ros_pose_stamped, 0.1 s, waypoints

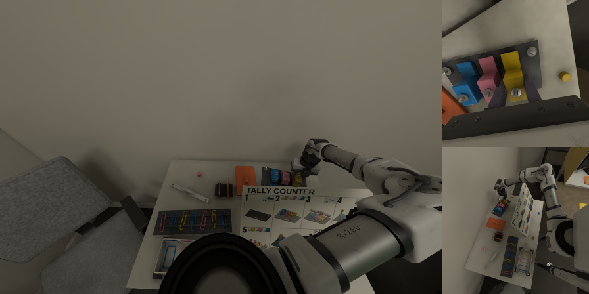R 677 -376 51, 1 0 -100, -23 -97 0, 34. Base. Camera 251 2 693, 71 2 -71, 2 -100 0
pose: {position: {x: 0.6766, y: -0.3764, z: 0.0514}, orientation: {x: 0.993, y: -0.114, z: 0.003, w: 0.002}}
gripper: {position: 0.0335}
base: {forward: 0.0000, left: 0.0000, turn_left: 0.000}

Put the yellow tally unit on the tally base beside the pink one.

pose: {position: {x: 0.6766, y: -0.3762, z: 0.0512}, orientation: {x: 0.993, y: -0.118, z: 0.003, w: 0.002}}
gripper: {position: 0.0004}
base: {forward: -0.0004, left: 0.0000, turn_left: 0.000}
